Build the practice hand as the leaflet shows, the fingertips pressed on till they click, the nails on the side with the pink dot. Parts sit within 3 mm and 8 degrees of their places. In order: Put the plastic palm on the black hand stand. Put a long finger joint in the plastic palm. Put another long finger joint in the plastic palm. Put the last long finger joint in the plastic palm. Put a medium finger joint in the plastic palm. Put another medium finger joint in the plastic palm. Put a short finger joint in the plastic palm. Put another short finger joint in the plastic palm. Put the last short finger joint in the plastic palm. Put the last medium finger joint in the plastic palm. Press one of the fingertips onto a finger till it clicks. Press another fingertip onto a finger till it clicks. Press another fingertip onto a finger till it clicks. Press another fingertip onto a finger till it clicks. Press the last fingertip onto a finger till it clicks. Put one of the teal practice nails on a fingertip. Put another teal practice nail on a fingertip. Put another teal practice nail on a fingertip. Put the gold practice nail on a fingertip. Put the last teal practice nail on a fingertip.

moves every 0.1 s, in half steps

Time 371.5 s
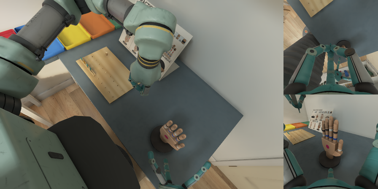C562 R541628258515500599586550487142t500391627i596555629m404555629e515633132 L509602310499600500575500566000t500508647i507496645m494496647e459551356

L579476419
L577478417498498498500
L577482417
L575490414
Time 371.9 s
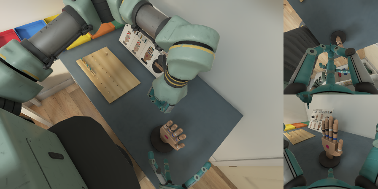C562 R541628258515500599586550487142t500391627i596555629m404555629e515633132 L525598294499600500574501567000t500508646i507496645m494497646e477548344

L573496414
L571500414
L569498416
L567498420
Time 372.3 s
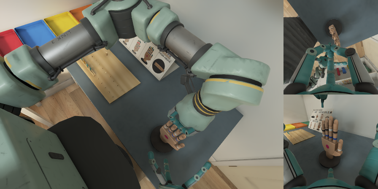C562 R541628258515500599585550487142t500391627i596555629m404555629e514633132 L540598278499600500574501567000t500508646i507496645m494497646e492546328

L560506430
L552520439e548522431
L535542458
L519558477
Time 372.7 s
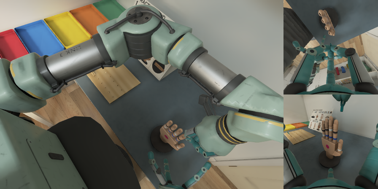C562 R541628258515500599586550487142t500391627i596555629m404555629e514634132 L550602266499600500574501567000t500508646i507496645m494497646e501549316

L506566494
L500564500
L498558502
L498552502
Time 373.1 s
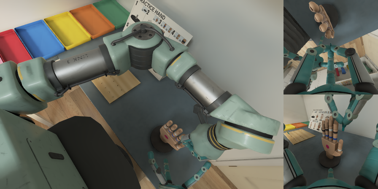C562 R541628258515500599586550487142t500391627i596555629m404555629e514634132 L552614265500600500574501567000t500508646i507496645m494497646e503558316

L496544502
L496538504
L496528508
L498520508
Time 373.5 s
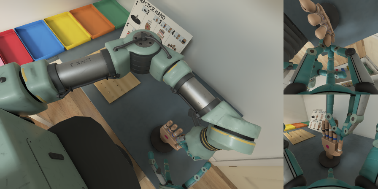C562 R541628258515500599586550487142t500391627i596555629m404555629e514633132 L551622266500600500574500567000t500508646i507496645m494497646e503563317

L498512508t500489494i497506497m506509495
L496508506
hold
hold
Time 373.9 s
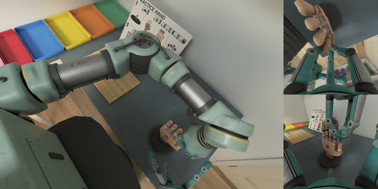C562 R541628258515500599586550487142t500391627i596555629m404555629e514633132 L551624267500600500574500567000t500508646i507496645m494497646e502565317

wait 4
L496498502
hold
L496498502
hold
hold
L498496498
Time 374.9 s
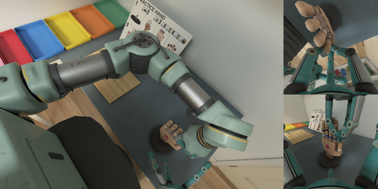C562 R541628258515500599586550487142t500391627i596555629m404555629e514633132 L551624267500600500574500567000t500508646i507496645m494497646e502565318

L498494496
L502494494
L504494494
L504494494
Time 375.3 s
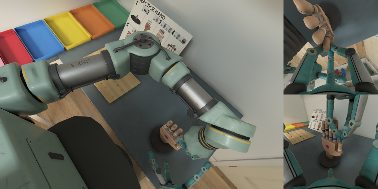C562 R541628258515500599586550487142t500391627i596555629m404555629e514633132 L552624266500600500574500567000t500508646i507496645m494497646e503564317

L500494494
hold
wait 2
L498498502
L498500502
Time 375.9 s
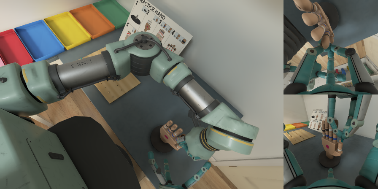C562 R541628258515500599586550487142t500391627i596555629m404555629e514633132 L552623266500600500574500567000t500508646i507496645m494497646e503564316

L496502504
L494502506
L494502506
L494502504
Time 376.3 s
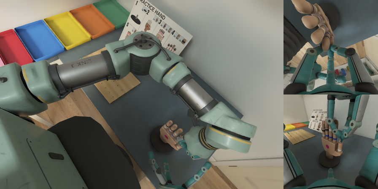C562 R541628258515500599586550487142t500391627i596555629m404555629e514633132 L552624266500600500574500567000t500508646i507496645m494497646e503565317

L496502502
L496502502
hold
L498500502
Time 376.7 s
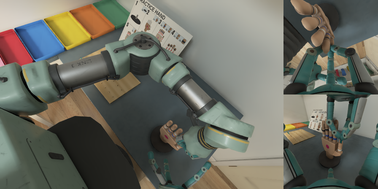C562 R541628258515500599586550487142t500391627i596555629m404555629e514633132 L552625267500600500574500567000t500508646i507496645m494497646e503565317

hold
hold
hold
hold
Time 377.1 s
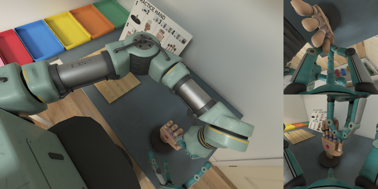C562 R541628258515500599586550487142t500391627i596555629m404555629e514633132 L552625267500600500574500567000t500508646i507496645m494497646e503565317

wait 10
L498496500
L498494500
hold
L496494500
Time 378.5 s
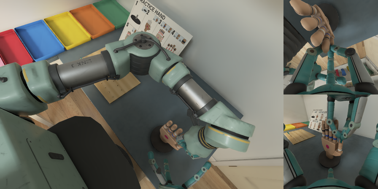C562 R541628258515500599586550487142t500391627i596555629m404555629e514633132 L552625267500600500574500567000t500508646i507496645m494497646e503565317

hold
L494496502
hold
hold
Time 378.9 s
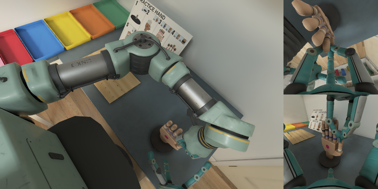C562 R541628258515500599586550487142t500391627i596555629m404555629e514633132 L552624267500600500574500567000t500508646i507496645m494497646e502565317

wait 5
L496500502
L496502502
hold
L496500500
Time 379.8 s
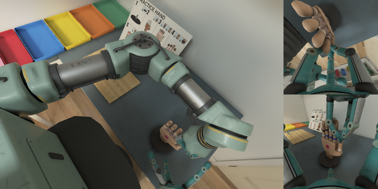C562 R541628258515500599586550487142t500391627i596555629m404555629e514633132 L552625267500600500574500567000t500508646i507496645m494497646e502565317

L496500500
hold
L496500500
L498500500
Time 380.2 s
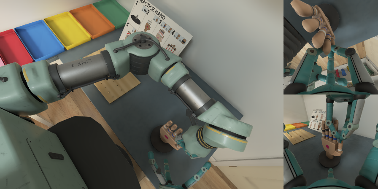C562 R541628258515500599586550487142t500391627i596555629m404555629e514633132 L552626267500600500574500567000t500508646i507496645m494497646e502566317

hold
L498500500
L496500500
hold
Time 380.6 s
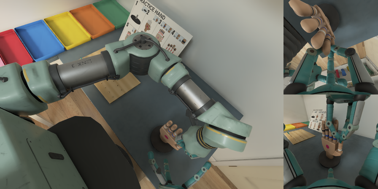C562 R541628258515500599586550487142t500391627i596555629m404555629e514633132 L552626267500600500574500567000t500508646i507496645m494497646e502566317

L498500502
hold
L498500502
hold
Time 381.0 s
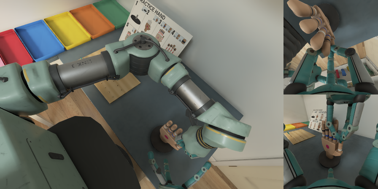C562 R541628258515500599586550487142t500391627i596555629m404555629e514633132 L552627267500600500574500567000t500508646i507496645m494497646e502566317

hold
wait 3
L496498500
L496500500
L496502500
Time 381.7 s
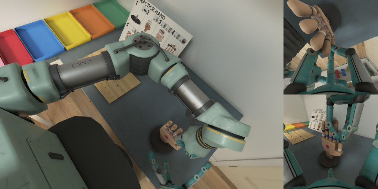C562 R541628258515500599586550487142t500391627i596555629m404555629e514633132 L552627267500600500574500567000t500508646i507496645m494497646e502566318

hold
L496500500
L496500500
hold
L496502502
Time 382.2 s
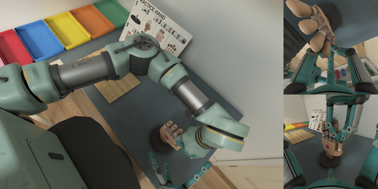C562 R541628258515500599586550487142t500391627i596555629m404555629e514633132 L552627267500600500574500567000t500508646i507496645m494497646e502567318

hold
L498498500
hold
hold
L496496500
